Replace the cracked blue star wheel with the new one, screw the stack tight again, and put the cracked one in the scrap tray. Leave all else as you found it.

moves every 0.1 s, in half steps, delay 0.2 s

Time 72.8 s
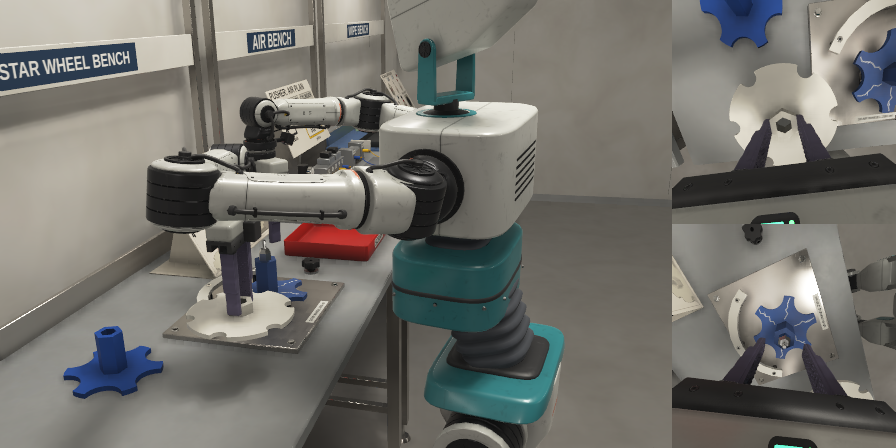C517 R456614583499600499567500425066e516553627 L448624516498600503529497596044e449549441

R499560497 L497582464e508532480
R501544498 L497574481e500528494
R500524500 L498554495e497520501
L500534500e497512503
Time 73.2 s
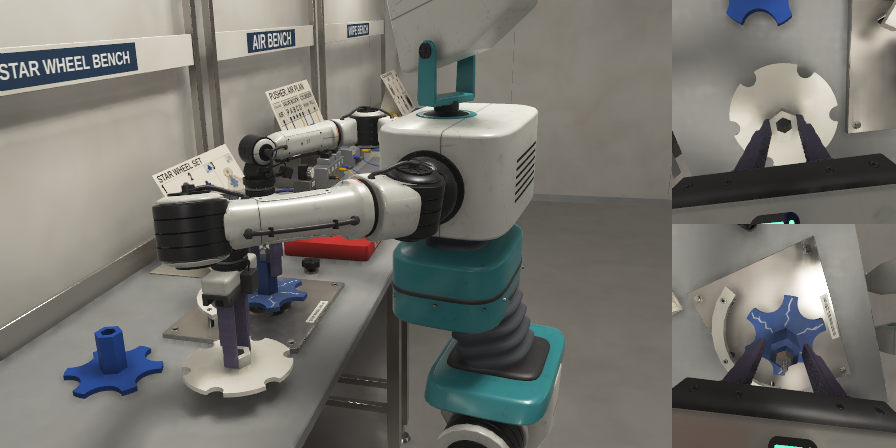C517 R455630583500600500567500426066e515562627 L448640505498600503529498596044e453557431

L500514500
L500502500
hold
hold
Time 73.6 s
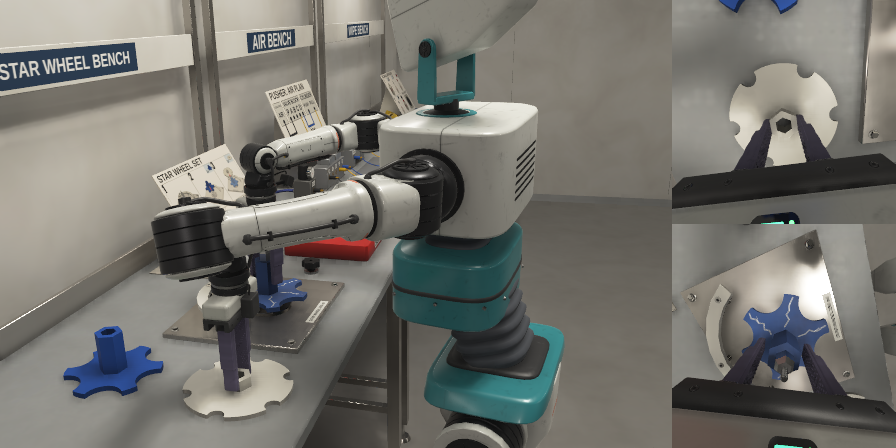C517 R455635583500600500567500426066e515563627 L448650503498600503529498596044e452560431

hold
R503500499
hold
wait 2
R500500500500500500465 L500502500500500500522
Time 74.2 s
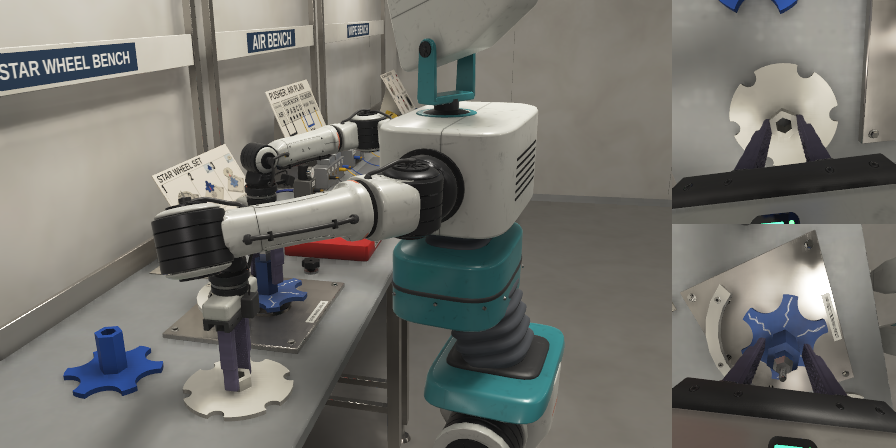C517 R456635583500600500567500426066e515563627 L448650503498600503529498596044e452560431

hold
hold
hold
hold
hold
